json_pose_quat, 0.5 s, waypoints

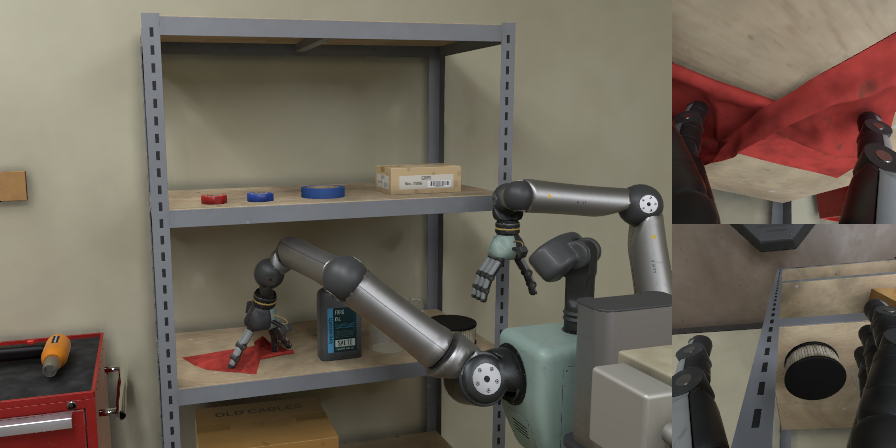R 303 35 189, 0 0 -100, 0 100 0, 126, tips 0 -75 145, 23 74 147, 0 74 147, -23 74 147. L 523 637 16, 22 15 -96, -56 83 0, 126, tips 0 76 145, 23 -102 130, 0 -75 146, -23 -102 129. Camera -1202 902 623, 95 -27 -15, -27 -96 -1
{"right": {"position": [0.303, 0.035, 0.189], "rotation": [0.001, -0.001, -1.000, 0.001], "gripper": 0.126, "thumb": [0.000, -0.075, 0.145], "index": [0.023, 0.074, 0.147], "middle": [0.000, 0.074, 0.147], "ring": [-0.023, 0.074, 0.147]}, "left": {"position": [0.523, 0.637, 0.016], "rotation": [0.129, -0.290, 0.948, 0.038], "gripper": 0.126, "thumb": [0.000, 0.076, 0.145], "index": [0.023, -0.102, 0.130], "middle": [0.000, -0.075, 0.146], "ring": [-0.023, -0.102, 0.129]}}

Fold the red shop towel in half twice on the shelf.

{"left": {"position": [0.493, 0.640, 0.011], "rotation": [0.124, -0.247, 0.961, 0.030], "thumb": [0.000, 0.075, 0.145], "index": [0.023, -0.103, 0.129], "middle": [0.000, -0.072, 0.147]}}
